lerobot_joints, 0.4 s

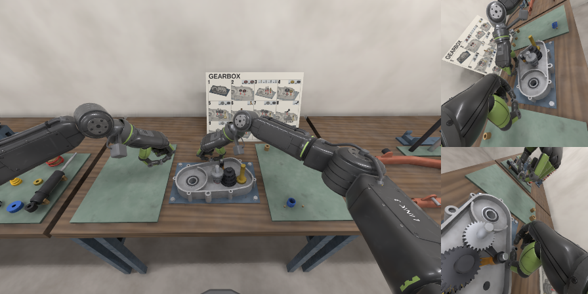R joints 74 14 -81 62 101 -55 -50, 568 39 37, 8 6 -99, 7 99 7, 7, tips 17 30 106, 19 61 108, 7 44 68, -10 42 60, -22 41 55. L joints 79 59 -77 107 91 -58 -9, 480 187 119, -1 0 -100, -58 81 0, 0, tips 17 -35 106, 19 -56 108, 6 -44 68, -10 -41 61, -21 -41 55. Torso joints 334. Base. Head 0 43. Camera 106 2 540, 73 0 -68, 0 -100 0
{"right_j1.pos": 74.5, "right_j2.pos": 14.4, "right_j3.pos": -80.6, "right_j4.pos": 61.9, "right_j5.pos": 100.8, "right_j6.pos": -54.7, "right_j7.pos": -49.7, "right_grip.pos": 8, "right_thumb_x.pos": 16.8, "right_thumb_y.pos": 29.9, "right_thumb_z.pos": 106.2, "right_index_x.pos": 18.9, "right_index_y.pos": 60.6, "right_index_z.pos": 107.9, "right_middle_x.pos": 6.6, "right_middle_y.pos": 44.2, "right_middle_z.pos": 68.3, "right_ring_x.pos": -10.2, "right_ring_y.pos": 41.6, "right_ring_z.pos": 60.4, "right_little_x.pos": -21.8, "right_little_y.pos": 40.5, "right_little_z.pos": 54.6, "left_j1.pos": 78.6, "left_j2.pos": 59.0, "left_j3.pos": -77.0, "left_j4.pos": 107.1, "left_j5.pos": 90.7, "left_j6.pos": -58.1, "left_j7.pos": -8.6, "left_grip.pos": 0, "left_thumb_x.pos": 17.3, "left_thumb_y.pos": -35.1, "left_thumb_z.pos": 106.0, "left_index_x.pos": 18.6, "left_index_y.pos": -55.9, "left_index_z.pos": 107.9, "left_middle_x.pos": 6.5, "left_middle_y.pos": -43.7, "left_middle_z.pos": 67.8, "left_ring_x.pos": -9.6, "left_ring_y.pos": -41.2, "left_ring_z.pos": 60.6, "left_little_x.pos": -21.4, "left_little_y.pos": -40.6, "left_little_z.pos": 54.7, "t1.pos": 333.9, "forward.pos": 0.0, "left.pos": 0.0, "turn_left.pos": 0.0, "pan.pos": 0.0, "tilt.pos": 43.0}

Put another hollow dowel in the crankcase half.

{"right_j1.pos": 74.5, "right_j2.pos": 14.4, "right_j3.pos": -80.4, "right_j4.pos": 61.6, "right_j5.pos": 100.9, "right_j6.pos": -54.8, "right_j7.pos": -50.0, "right_grip.pos": 20, "right_thumb_x.pos": 16.7, "right_thumb_y.pos": 20.1, "right_thumb_z.pos": 106.1, "right_index_x.pos": 17.4, "right_index_y.pos": 66.2, "right_index_z.pos": 107.5, "right_middle_x.pos": 6.6, "right_middle_y.pos": 43.2, "right_middle_z.pos": 73.3, "right_ring_x.pos": -10.2, "right_ring_y.pos": 40.0, "right_ring_z.pos": 64.4, "right_little_x.pos": -20.7, "right_little_y.pos": 39.1, "right_little_z.pos": 58.6, "left_j1.pos": 78.6, "left_j2.pos": 59.0, "left_j3.pos": -77.0, "left_j4.pos": 107.1, "left_j5.pos": 90.7, "left_j6.pos": -58.1, "left_j7.pos": -8.6, "left_grip.pos": 0, "left_thumb_x.pos": 16.8, "left_thumb_y.pos": -37.0, "left_thumb_z.pos": 105.3, "left_index_x.pos": 19.2, "left_index_y.pos": -52.8, "left_index_z.pos": 106.5, "left_middle_x.pos": 6.5, "left_middle_y.pos": -43.8, "left_middle_z.pos": 68.0, "left_ring_x.pos": -9.7, "left_ring_y.pos": -40.8, "left_ring_z.pos": 59.9, "left_little_x.pos": -21.1, "left_little_y.pos": -40.7, "left_little_z.pos": 54.7, "t1.pos": 333.8, "forward.pos": -0.2, "left.pos": -0.2, "turn_left.pos": 0.0, "pan.pos": 0.1, "tilt.pos": 43.0}
